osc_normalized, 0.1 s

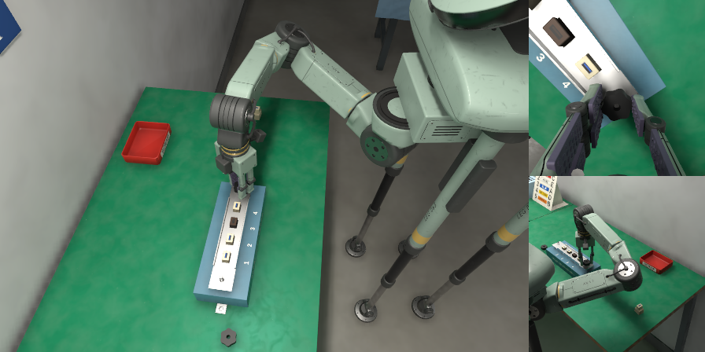R 599 82 100, 0 0 -100, 70 -72 0, 33. Base. Camera 528 599 857, 1 -58 -81, -100 1 -2

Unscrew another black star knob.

[-0.006, 0.000, 0.000, 0.001, -0.001, -0.025, 0.22, 0.000, 0.000, 0.000]
